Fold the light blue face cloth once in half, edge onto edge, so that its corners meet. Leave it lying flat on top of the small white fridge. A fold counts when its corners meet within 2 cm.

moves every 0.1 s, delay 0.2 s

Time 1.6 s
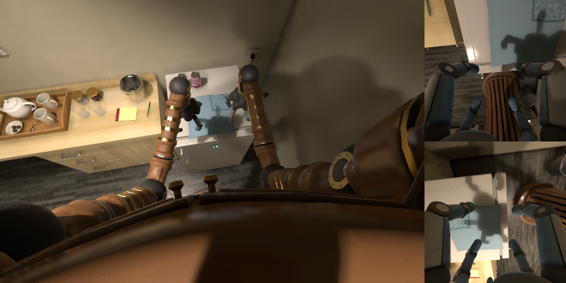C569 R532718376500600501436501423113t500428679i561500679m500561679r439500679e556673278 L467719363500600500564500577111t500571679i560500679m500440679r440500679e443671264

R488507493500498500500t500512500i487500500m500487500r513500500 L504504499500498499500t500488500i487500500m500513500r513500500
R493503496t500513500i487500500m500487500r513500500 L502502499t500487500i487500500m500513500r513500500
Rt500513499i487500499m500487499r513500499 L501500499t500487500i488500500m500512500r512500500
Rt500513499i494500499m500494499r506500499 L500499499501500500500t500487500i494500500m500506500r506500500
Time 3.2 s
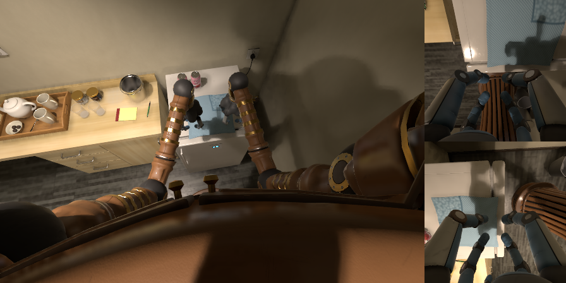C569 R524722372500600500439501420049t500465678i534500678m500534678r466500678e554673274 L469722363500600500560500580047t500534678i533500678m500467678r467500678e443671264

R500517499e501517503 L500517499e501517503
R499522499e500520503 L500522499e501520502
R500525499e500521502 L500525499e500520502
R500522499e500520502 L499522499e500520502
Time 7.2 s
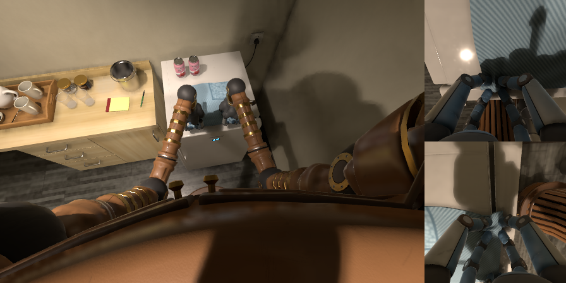C569 R523733375500600501440501420026t500477679i523500679m500523679r475501679e554673275 L471733367500600501561499580026t500522679i522500678m500477679r477500679e444671265

R499502500t500504501i494500500m500494500r501499500 L500503500i495500500m500506499r506500499
R499503501t500504500i494500499m500494499 L500503500i495501500m500507499r506500499
R498503501t500505500i493500499m500493499 L500503501i496501500m500507499r506500499
R498502500t500504500i494500499m500493499 L501502501i501500500m501507499r506500499
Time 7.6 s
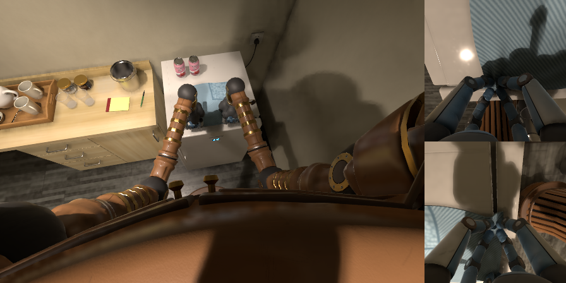C569 R522733375500600500440500420012t500484679i515500680m500516680r480502679e554673276 L472733367500600501560499580018t500522678i515499679m499483680r484500679e444670266

R499502500t500504501i494500500 Lm501503499r507500499
Rt500504501i493500500m500493500 Lr508499499
Rt500499500i492500501m500491501 Lr509499499
Ri491500499m501490499 Lr510499500
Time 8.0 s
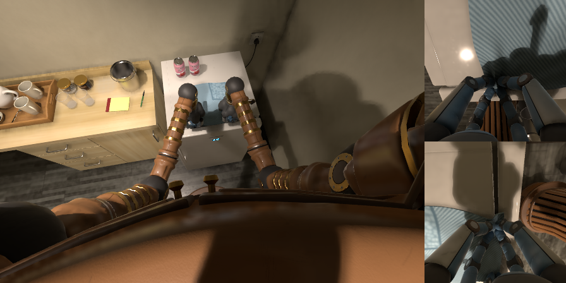C569 R522733376500600500440501420003t500489679i511500680m500512681r480502678e554673277 L472733368500600501560499580017t500522678i515501678m500485681r487501681e445670267

Rt500508496i486500492m501485491r509499496 Lt500496499i493499497m500512494r515499494
Rt500521488i468500476m501469475r526499484 Lt500484491i476499485m500530481r530500478
Rt500532478i454501459m501456459r539500471 L499503500t500473483i461499470m500543466r543501459
Rt500533475i451500455m502452455r540499468 Lt500473481i457499465m500546461r547500454
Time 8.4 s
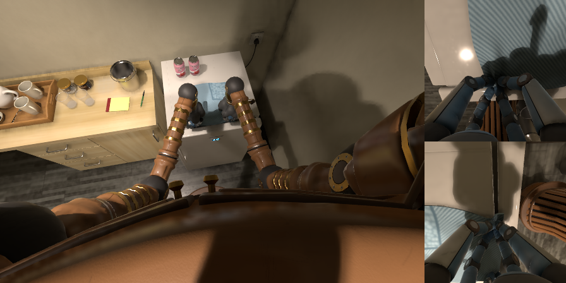C569 R522733376500600500440501420000t500489679i509500683m498509682r482500678e554673278 L472733368500600500561499580013t500520678i516501678m500487680r491500683e445670267

Rm502452457 Lr546499457
Rm502453457 Li459498467m502543463
L499501501
R499497500 L499496502
R499490501 L498490504
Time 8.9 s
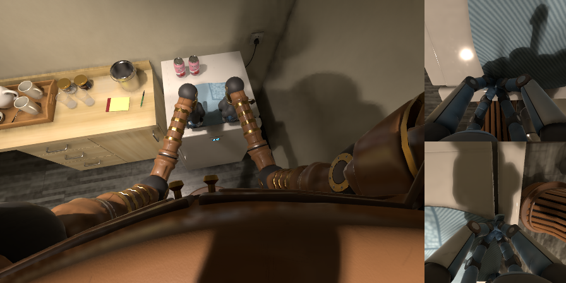C569 R522733376501600500440501420000t500492678i508501681m498509681r484501676e554673278 L472733368500600500561500580006t500516676i513502677m498490678r492502680e445670267

R499479508501500500500 L498479509
R498468514 L498468514501499500500
R497465522501500501500 L496465522502499500500
R496467529502500501500 L495467529502500501500
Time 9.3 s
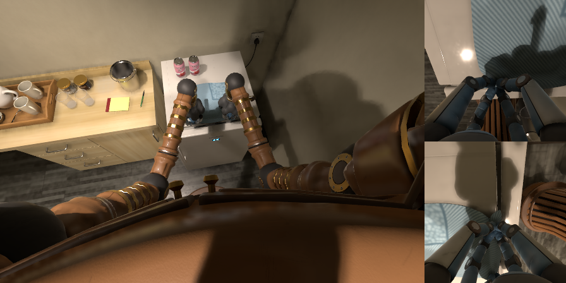C569 R522727378501600501440501420000t500492678i508501681m498509681r485501676e555672279 L472727371500600501560499580006t500516676i513502677m499490678r492502680e445669269

R496474536503500500500 L495474536502500501500
R496482539503500500500 L494482539503500500500
R496489532 L494489532
R498493521502500501500 L496493521502500500500
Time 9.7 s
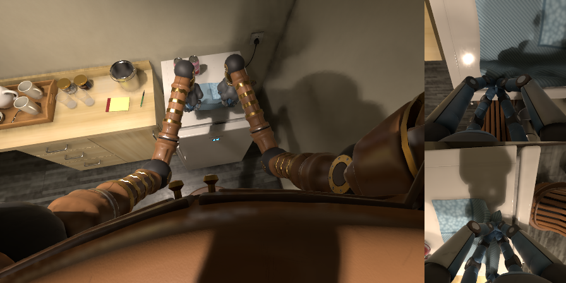C569 R520715391500600504440503420000t500492678i508501681m498509681r485501676e557669293 L470715383500600504560497580006t500516676i513502677m499490678r492502680e447665280

R499496509 L498496509
hold
hold
hold
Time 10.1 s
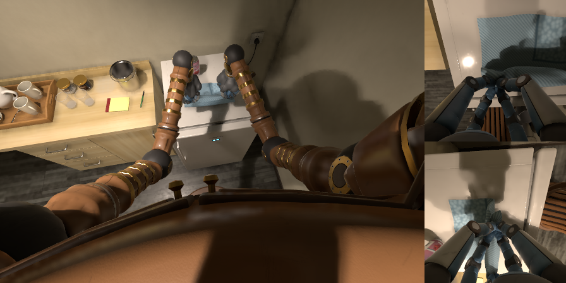C569 R519712401499600506440504420000t500492678i508501681m498509681r485501676e558665302 L468712393500600506560496580006t500516676i513502677m499490678r492502680e448661288

hold
hold
R499500500 L499500500
hold
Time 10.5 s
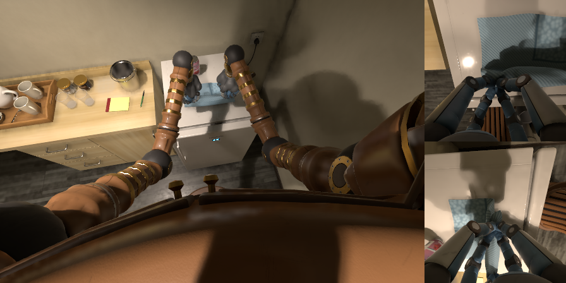C569 R519712401499600506440505420000t500492678i508501681m498509681r485501676e558665302 L468712393500600506560495580006t500516676i513502677m499490678r492502680e448661288

hold
hold
R499505504 L499510503
R498511511 L498521509501500500500
R496518521502500500500 L497526516502500501500
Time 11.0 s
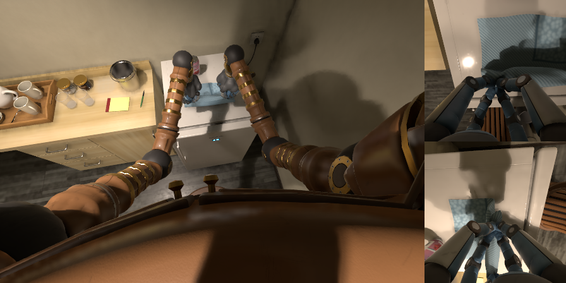C569 R519712401499600506440505420000t500492678i508501681m498509681r485501676e558665302 L468712393500600506560495580006t500516676i513502677m499490678r492502680e448661288

R496524528503500500500 L496525521503500501500
R496527528 L496523519
R496525525 L496519514
R498518518 L496512511
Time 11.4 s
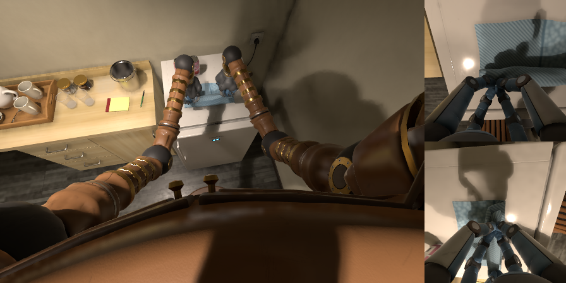C569 R518720410500600507440506420000t500492678i508501681m498509681r485501676e558662308 L467723400499600507560495580006t500516676i513502677m499490678r492502680e448658292

R498509511 L496506509
R499503504502501501500
L499500500
R500499499501500500500
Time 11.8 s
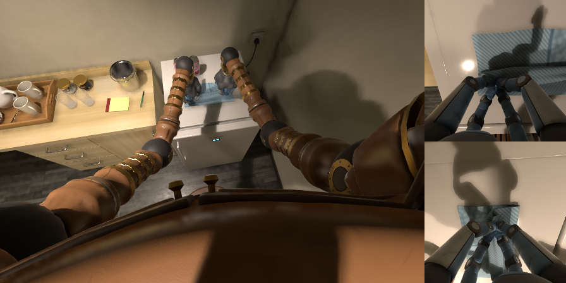C569 R517729418499600508440506420000t500492678i508501681m498509681r485501676e556657316 L466729406499600508560494579006t500516676i513502677m499490678r492502680e449655296

L499499499
hold
hold
Rt500530477i453499458m502454459r537499470 L498499499t500476483i461498468m501541464r544498460
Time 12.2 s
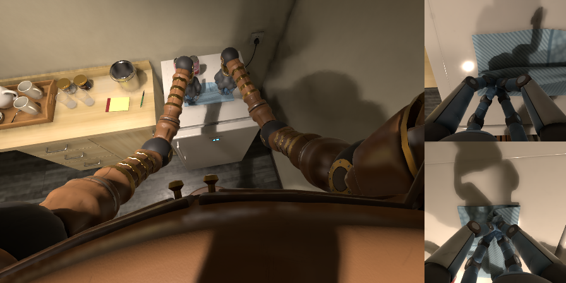C569 R517729419499600509440506420000t500492678i508501681m498509681r485501676e556658316 L466729406499600509560494579006t500516676i513502677m499490678r492502680e449655297

R501499499t500516486i470499474m502471474r524499482 Lt500486490i475498481m501526479r528498475
R502499500t500491498i502499493m502505495r499499497 L497499499t500505499i502498496m501496495r494498495
R502499501t500480501i525499498m502523498r482499502 L496500500t500517503i520498502m502477501r477498499
R502499503t500474502i526499500m502528500r480499503 L495500502t500519505i522498503m502473503r471497501
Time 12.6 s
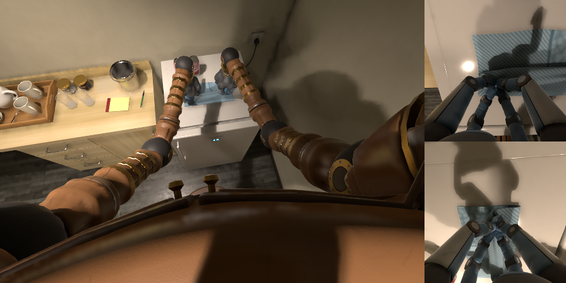C569 R517729419499600509440506420000t500491677i508501680m498509679r484501676e557658315 L466729406499600509560494579007t500517675i514502677m498490677r492503679e449655297

R501499505t500480503m502523503 L496499504t500516504i521499504m502474504r474498502
R500499507t500491501m500510502r492500502 L497498509t500505501i509500501m500489501r488500501
R498498509m500502501 L497498514i501500500m500498500r498500500
R497499512 L497498517
